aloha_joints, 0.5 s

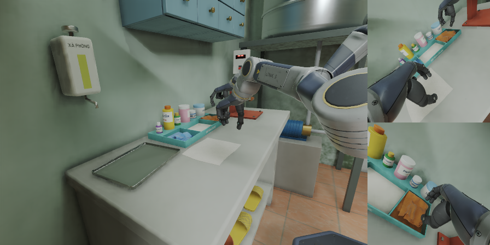R joints -27 47 52 66 -13 -52 -30, 696 -190 105, 24 1 -97, 97 5 24, 40, tips 15 19 124, 24 74 125, 6 75 125, -10 40 66, -22 39 60. L joints 55 50 -91 104 38 -59 33, 495 104 101, 0 -16 -99, -95 32 -6, 50, tips 15 -15 124, 24 -79 125, 6 -79 125, -10 -41 66, -21 -39 59. Torso joints 566. Base. Camera 250 731 312, 58 -76 -29, -81 -59 -5
[0.965, 0.872, -1.590, 1.811, 0.658, -1.026, 0.573, 0.52, 0.015, -0.015, 0.124, 0.024, -0.079, 0.125, 0.006, -0.079, 0.125, -0.010, -0.041, 0.066, -0.021, -0.039, 0.059, -0.463, 0.818, 0.903, 1.156, -0.223, -0.900, -0.518, 0.42, 0.015, 0.019, 0.124, 0.024, 0.074, 0.125, 0.006, 0.075, 0.125, -0.010, 0.040, 0.066, -0.022, 0.039, 0.060, 0.566, 0.000, 0.000, 0.000]

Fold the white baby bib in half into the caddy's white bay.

[0.918, 1.043, -1.605, 1.510, 1.325, -0.849, -0.310, 0.52, 0.015, -0.014, 0.124, 0.024, -0.079, 0.125, 0.006, -0.080, 0.125, -0.010, -0.041, 0.066, -0.021, -0.039, 0.059, -0.504, 0.750, 0.929, 1.387, -0.130, -1.137, -0.637, 0.44, 0.015, 0.018, 0.124, 0.024, 0.075, 0.125, 0.006, 0.075, 0.125, -0.010, 0.040, 0.066, -0.022, 0.040, 0.059, 0.566, 0.000, 0.000, 0.000]
